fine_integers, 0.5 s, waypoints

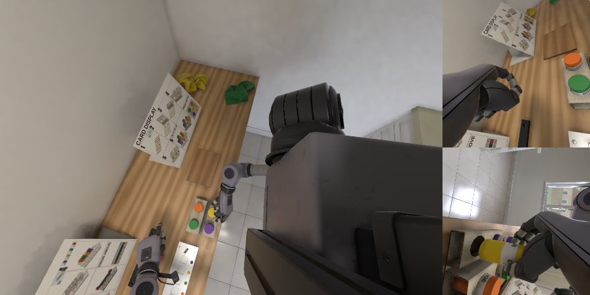R 196 -32 990, 64 43 -64, -56 83 -1, 35, tips 15 22 124, 23 71 125, 5 72 125, -12 43 56, -28 40 51. L 389 107 1058, 9 1 -100, -41 91 -3, 0, tips 33 -78 95, 26 -110 121, 5 -40 64, -11 -37 59, -27 -36 54. Base. Camera 167 -53 1813, 5 -34 -94, -99 -14 0
19586,-3232,99002,-6751,21813,3097,3499,1501,2165,12412,2265,7108,12507,500,7220,12488,-1179,4297,5560,-2775,4017,5095,38936,10660,105753,-6423,29883,-200,0,3288,-7830,9483,2648,-11033,12111,500,-4042,6391,-1118,-3704,5868,-2687,-3630,5415,0,0,0

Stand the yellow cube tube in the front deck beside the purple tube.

19306,-3411,96952,-6718,21866,3202,2039,1711,4553,11726,2165,5858,12206,500,6025,12092,-1163,4253,5598,-2756,4027,5096,38940,10664,105752,-6423,29883,-199,0,3285,-7835,9487,2617,-11039,12108,500,-4057,6372,-1097,-3708,5860,-2682,-3633,5408,-4,24,-1
